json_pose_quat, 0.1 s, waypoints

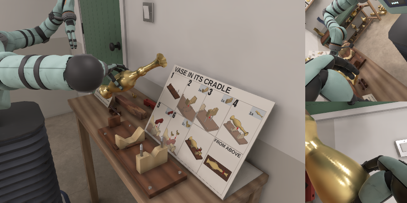R 522 -163 188, 67 -18 -73, 62 67 41, 80, tips 12 -9 104, 18 84 106, 4 83 106. L 400 128 302, 0 0 -100, 13 99 0, 55, tips 13 -5 105, 18 -72 105, 3 -73 105. Base. Camera 130 -987 522, 49 75 -44, 84 -55 0
{"right": {"position": [0.522, -0.163, 0.188], "rotation": [0.364, 0.403, 0.837, 0.070], "gripper": 0.080, "thumb": [0.012, -0.009, 0.104], "index": [0.018, 0.084, 0.106], "middle": [0.004, 0.083, 0.106]}, "left": {"position": [0.400, 0.128, 0.302], "rotation": [0.001, -0.063, -0.998, 0.000], "gripper": 0.055, "thumb": [0.013, -0.005, 0.105], "index": [0.018, -0.072, 0.105], "middle": [0.003, -0.073, 0.105]}, "base": [0.000, 0.000, 0.000]}

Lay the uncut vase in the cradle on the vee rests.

{"right": {"position": [0.494, -0.220, 0.184], "rotation": [0.269, 0.505, 0.819, 0.051], "gripper": 0.065, "thumb": [0.011, 0.024, 0.106], "index": [0.017, 0.065, 0.108], "middle": [0.004, 0.068, 0.105]}, "left": {"rotation": [-0.002, -0.063, -0.998, -0.001], "gripper": 0.054, "thumb": [0.013, -0.005, 0.104], "middle": [0.003, -0.072, 0.105]}, "base": [0.000, 0.001, 0.000]}
